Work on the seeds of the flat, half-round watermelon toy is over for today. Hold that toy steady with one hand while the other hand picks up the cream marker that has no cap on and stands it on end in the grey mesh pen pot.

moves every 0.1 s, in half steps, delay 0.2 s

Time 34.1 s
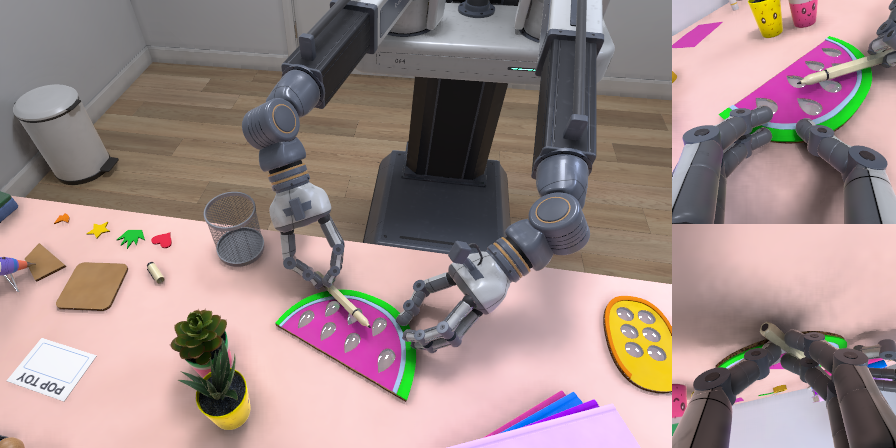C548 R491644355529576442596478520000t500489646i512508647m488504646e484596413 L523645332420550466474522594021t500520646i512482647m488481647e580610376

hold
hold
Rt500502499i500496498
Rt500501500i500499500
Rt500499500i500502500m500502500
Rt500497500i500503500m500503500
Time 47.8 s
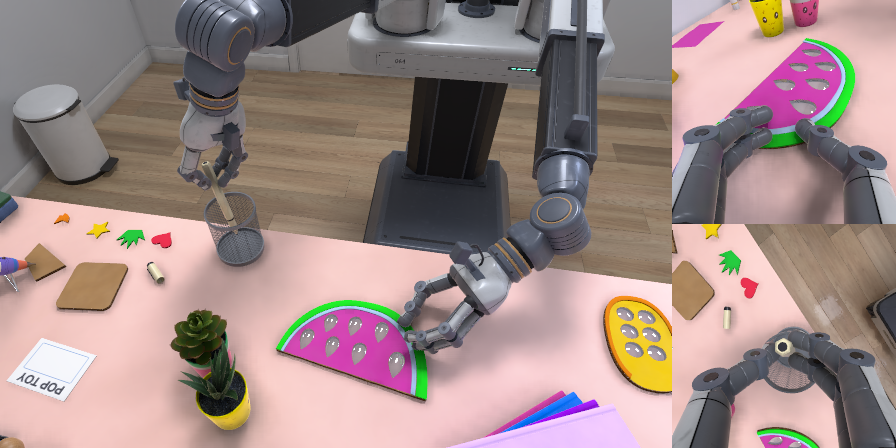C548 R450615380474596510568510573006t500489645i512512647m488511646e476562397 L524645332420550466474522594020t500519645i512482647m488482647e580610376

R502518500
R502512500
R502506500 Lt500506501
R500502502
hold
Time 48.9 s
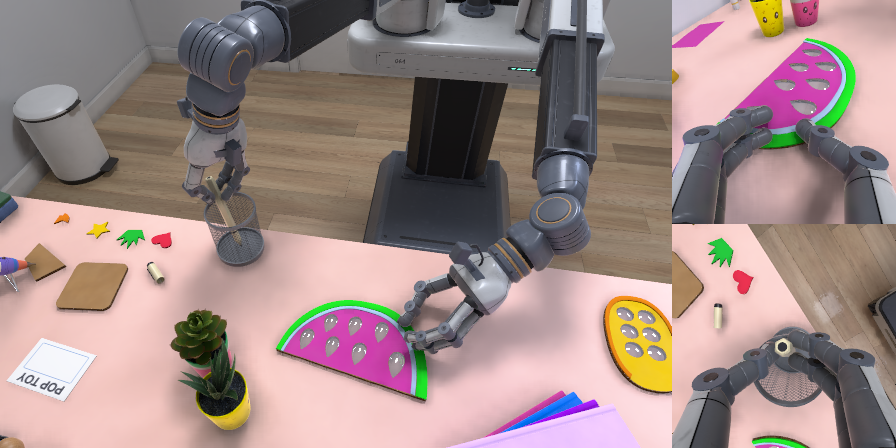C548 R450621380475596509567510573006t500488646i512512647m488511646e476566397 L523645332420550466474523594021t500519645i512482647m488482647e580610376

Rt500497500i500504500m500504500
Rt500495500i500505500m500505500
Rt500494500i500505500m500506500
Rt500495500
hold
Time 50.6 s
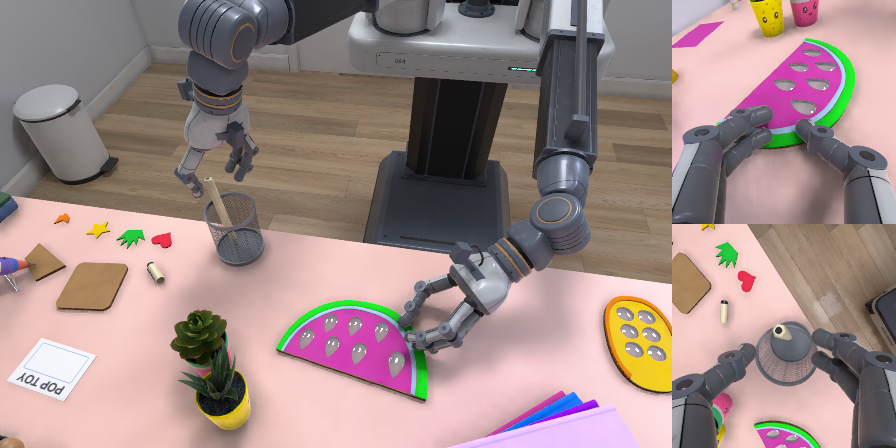C548 R453611380475596509567510573064t500459646i512540647m488540647e478556397 L523645332420550466474522594020t500519645i512482647m488482647e580610376

R515456509
R515458513
R515462513
R513464515
R511468517
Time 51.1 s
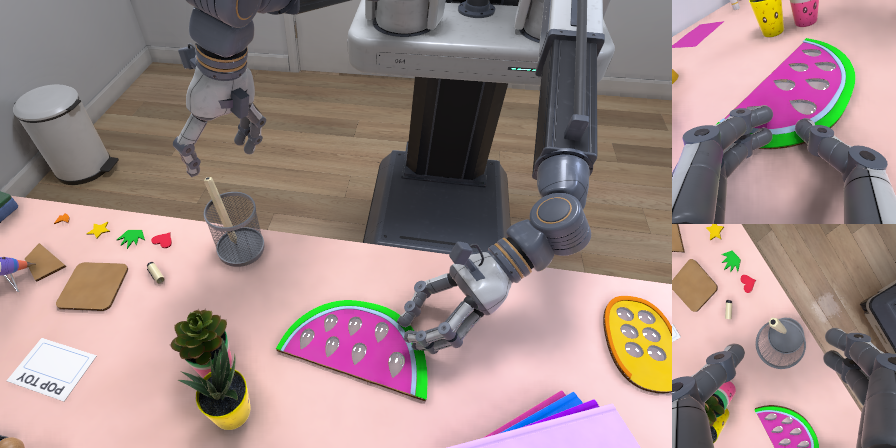C548 R456600382475596509567510573074t500454646i512546647m488545647e481548399 L523645332420550466474522594020t500519645i512482647m488482647e580610376

R509470517
R509476517
R509480517
R507484516
R505486514
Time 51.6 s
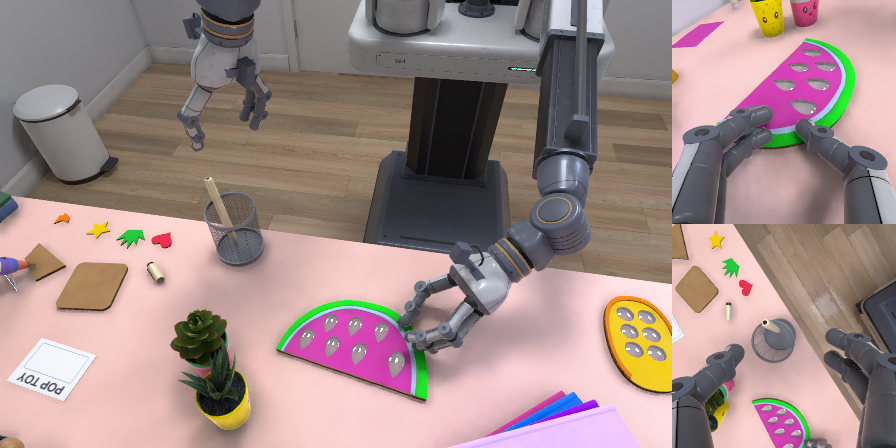C548 R459594386475596509567510573074t500454646i512546647m488545647e484542403 L523645332420550466474522594020t500519645i512482647m488482647e580610376

R503490512
hold
R500496504
hold
hold
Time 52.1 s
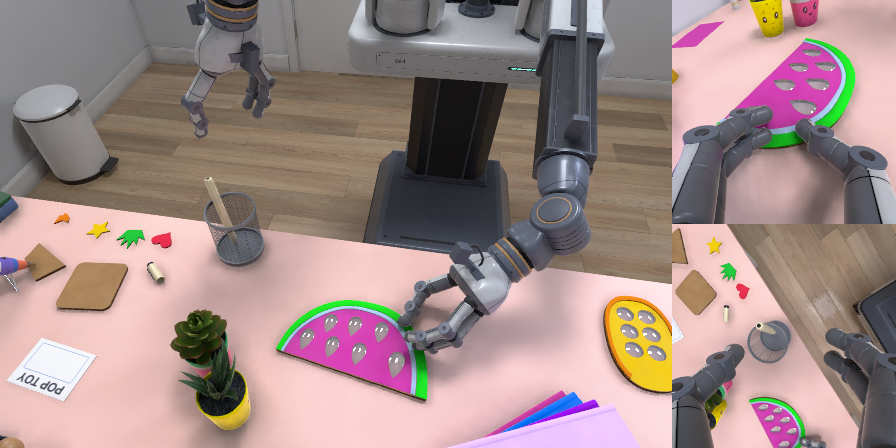C548 R460591388475596509567510573074t500454646i512546647m488545647e484541405 L523645332420550466474522594020t500519645i512482647m488482647e580610376

hold
L498500502
L498494502
L500486504
L502476504t500508501i500496500m500496500
L506466506t500511499i500488500m500488500
L508460507t500516499i500480500m500480500
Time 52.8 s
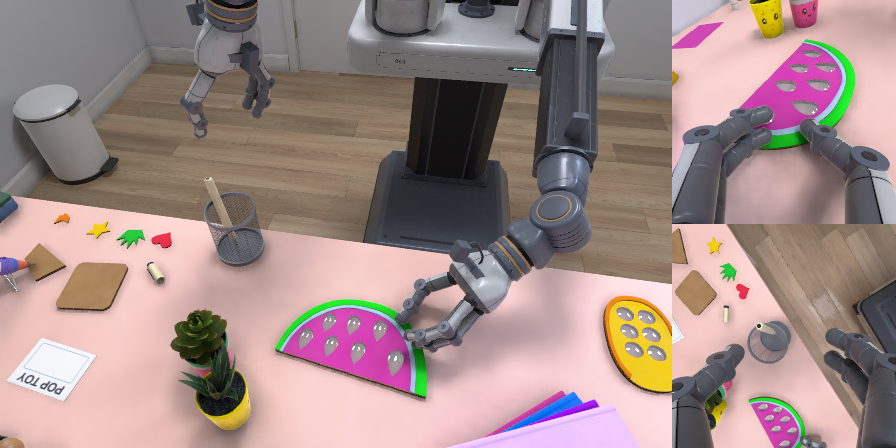C548 R459591388475596509567510573074t500454646i512546647m488545647e484541405 L523643332420550466474523594027t500525647i512481647m488481647e580608377

L513454511t500518499i500477500m500476500
L517454513m500483500
L523456517
L527456520
L532458524
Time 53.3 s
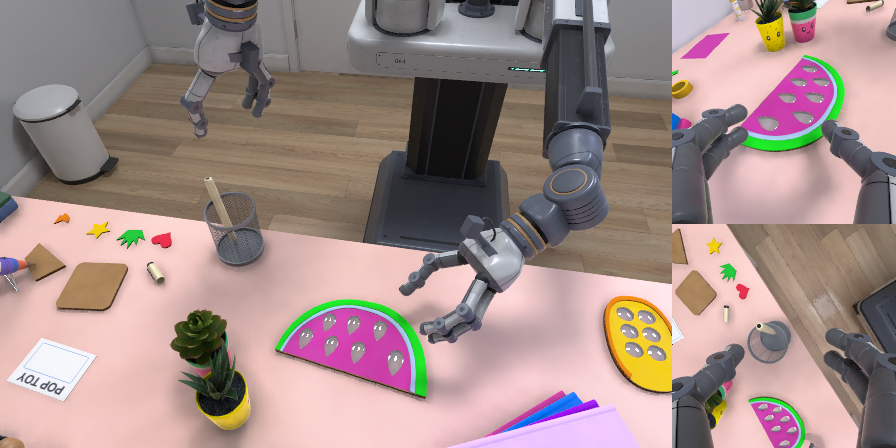C548 R459591388475596509567510573074t500454646i512546647m488545647e484541405 L527632334420550466474523594072t500545646i512456647m488456647e583600380

L534458526i500499500
L538462528
L540466530
L540468530
L540472530
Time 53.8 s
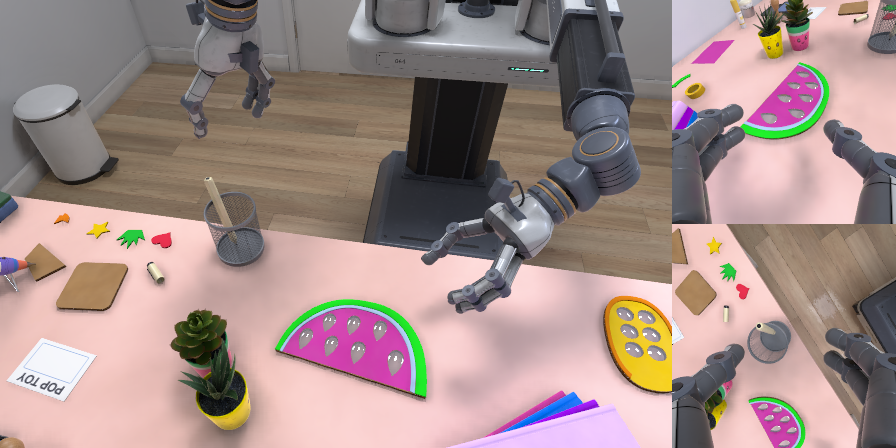C548 R459591388475596509567510573074t500454646i512546647m488545647e484541405 L536623341420550466474523594074t500546646i512455647m488455647e591592386

L538474526
L534478524
L529482520
L525486518
L517490513
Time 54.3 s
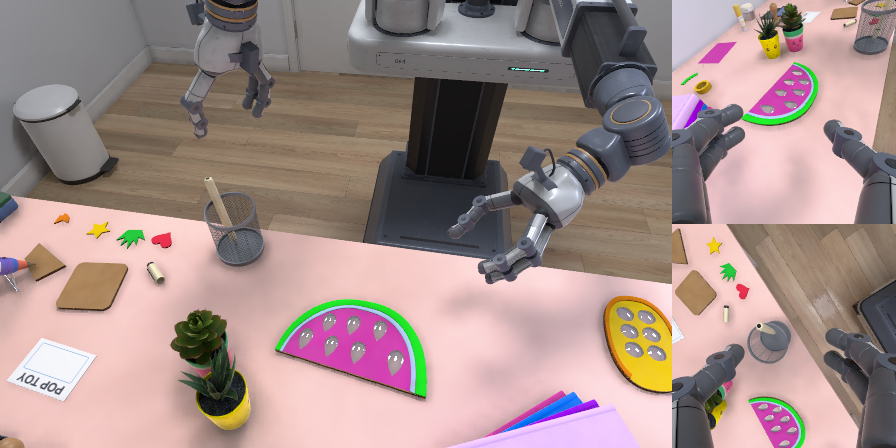C548 R459591388475596509567510573074t500454646i512546647m488545647e484541405 L545618347420550466474523594074t500546646i512455647m488455647e599587393

L510492507
L506496504
hold
hold
L500496502
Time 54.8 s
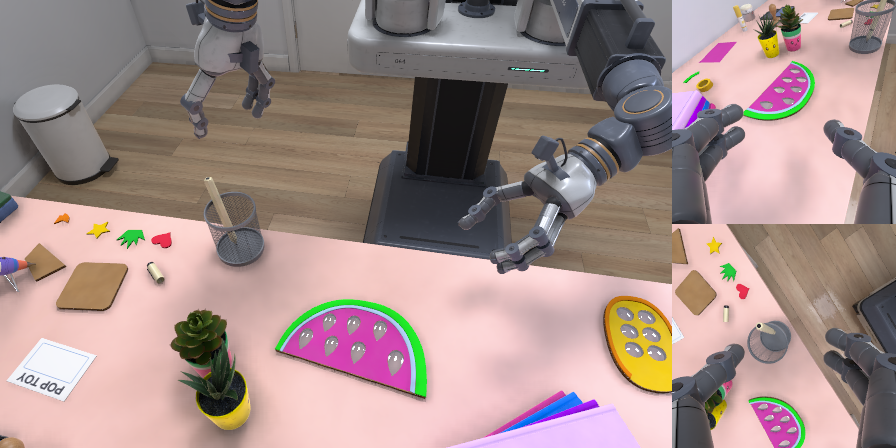C548 R460591388475596509567510573074t500454646i512546647m488545647e484541405 L547617349420550466474523594074t500546646i512455647m488455647e601586395

hold
hold
hold
hold
hold
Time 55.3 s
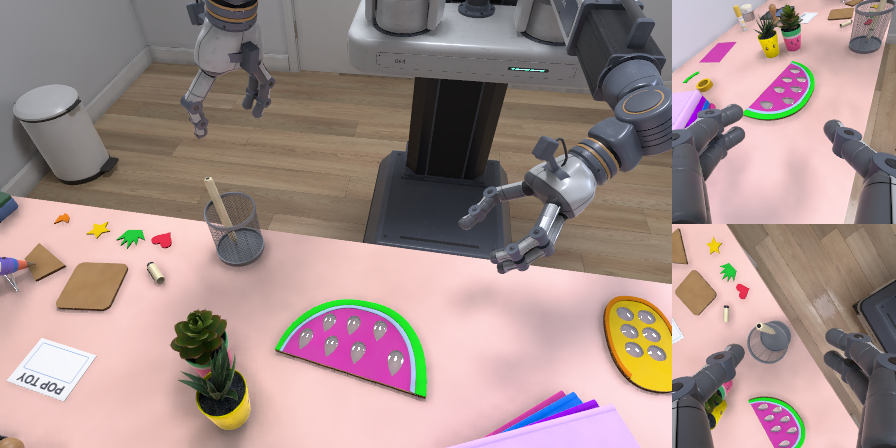C548 R460591388475596509567510573074t500454646i512546647m488545647e484541405 L547616349420550466474523594074t500546646i512455647m488455647e601586395

hold
hold
hold
hold
hold
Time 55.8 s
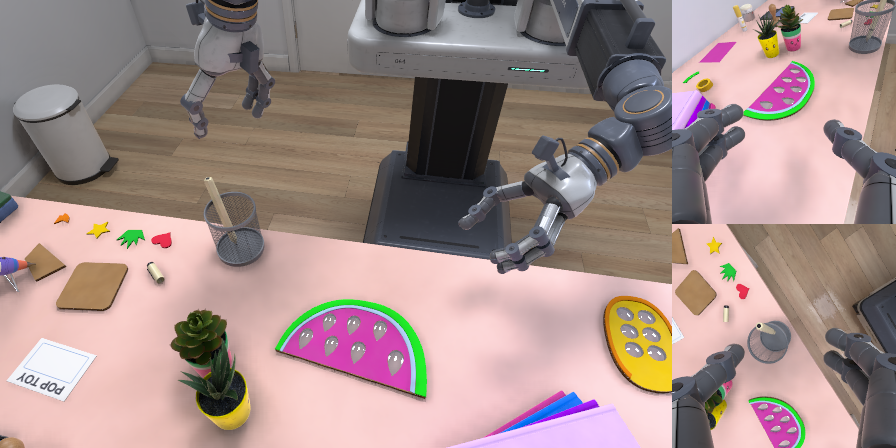C548 R460591388475596509567510573074t500454646i512546647m488545647e484541405 L547616349420550466474523594074t500546646i512455647m488455647e601586395

done
